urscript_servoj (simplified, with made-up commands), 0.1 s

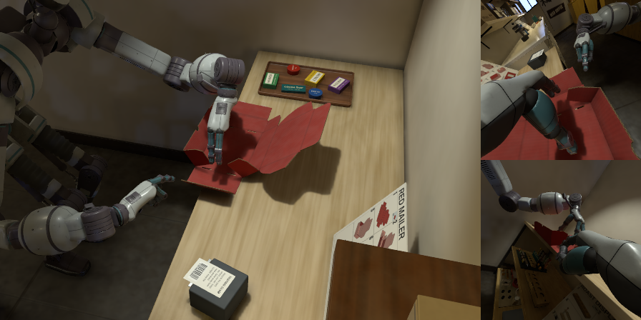R joints 28 35 14 115 100 -64 -57, 612 -281 792, 34 54 -77, 41 65 64, 0, tips 44 96 117, 40 137 149, 8 50 80. L joints 88 15 -40 93 70 -92 -28, 746 -76 890, 0 0 -100, -10 99 0, 119, tips 22 13 152, 30 -130 154, 6 -129 155. Torso joints 332. Base. Camera 1090 -1298 1979, -16 72 -67, 97 23 2
right: servoj([0.4919, 0.6083, 0.2402, 2.0013, 1.7420, -1.1093, -0.9897])
right: rq_move(255)
right: set_thumb([0.044, 0.096, 0.117])
right: set_index([0.040, 0.137, 0.149])
right: set_middle([0.008, 0.050, 0.080])
left: servoj([1.5365, 0.2601, -0.6954, 1.6198, 1.2192, -1.5993, -0.4960])
left: rq_move(0)
left: set_thumb([0.022, 0.013, 0.152])
left: set_index([0.030, -0.130, 0.154])
left: set_middle([0.006, -0.129, 0.155])
set_torso([0.332])
set_base([0.000, 0.000, 0.0000])

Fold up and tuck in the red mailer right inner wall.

right: servoj([0.4915, 0.6082, 0.2393, 2.0025, 1.7402, -1.1084, -0.9890])
right: set_index([0.040, 0.137, 0.150])
left: servoj([1.5700, 0.2857, -0.6624, 1.6292, 1.2483, -1.6388, -0.4701])
left: set_index([0.030, -0.130, 0.153])
left: set_middle([0.006, -0.130, 0.155])
set_base([0.000, 0.000, 0.0002])
